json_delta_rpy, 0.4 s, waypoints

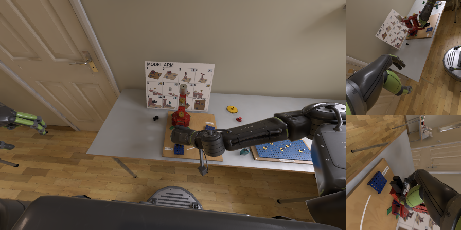R 380 -3 887, 61 0 -79, 1 100 1, 17, tips 12 25 124, 15 69 125, 6 45 62, -10 43 56, -22 42 51. L 225 468 1081, 0 -1 -100, -76 65 0, 61, tips 15 -9 125, 24 -85 125, 7 -84 125, -10 -40 66, -22 -40 59. Base. Head 5 50. Camera 93 8 1395, 64 5 -77, 8 -100 0

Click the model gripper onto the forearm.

{"right": {"position": {"x": 1.6, "y": -1.2, "z": 10.5}, "rotation": {"roll": -0.6, "pitch": 1.1, "yaw": 0.2}, "grip": 0.01, "thumb": {"thumb_x": 6.7, "thumb_y": 37.7, "thumb_z": -15.6}, "index": {"index_x": 7.4, "index_y": -36.8, "index_z": -16.8}, "middle": {"middle_x": 0.0, "middle_y": 0.0, "middle_z": -0.1}, "ring": {"ring_x": -0.1, "ring_y": 0.3, "ring_z": -0.1}, "little": {"little_x": 0.4, "little_y": 0.0, "little_z": 0.0}}, "left": {"position": {"x": 2.4, "y": 0.4, "z": -0.6}, "rotation": {"roll": -0.6, "pitch": 0.8, "yaw": 0.0}, "thumb": {"thumb_x": 0.1, "thumb_y": -0.1, "thumb_z": 0.0}, "ring": {"ring_x": -0.1, "ring_y": -0.1, "ring_z": -0.5}, "little": {"little_x": 0.4, "little_y": 0.0, "little_z": -0.6}}, "base": {"forward": 0.1, "left": 0.0, "turn_left": 0.0}, "head": {"pan": -0.2, "tilt": 0.0}}
